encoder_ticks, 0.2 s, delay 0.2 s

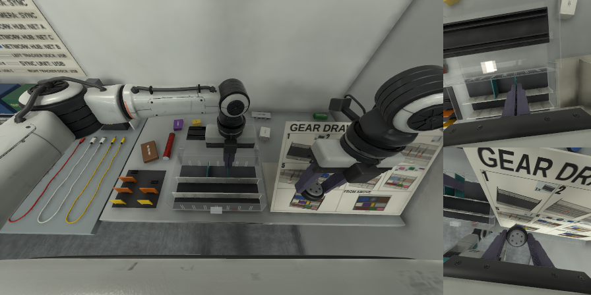R joints 92 66 -83 139 96 -95 74, 299 -234 156, 0 0 -100, 0 -100 0, 56. L joints 85 9 -92 92 85 -88 82, 415 -23 81, 0 0 -100, -1 -100 0, 2. Torso joints 397. Base. Head 0 52. Camera 145 0 519, 62 0 -79, 0 -100 0
3089,2794,1100,3630,3145,970,2888,56,3013,2154,1007,3092,3015,1049,2979,2,397,0,0,2048,2049,2639

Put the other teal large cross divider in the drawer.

3090,2794,1100,3630,3145,970,2888,49,3007,2155,1003,3089,3009,1054,2969,0,397,0,0,2048,2050,2639
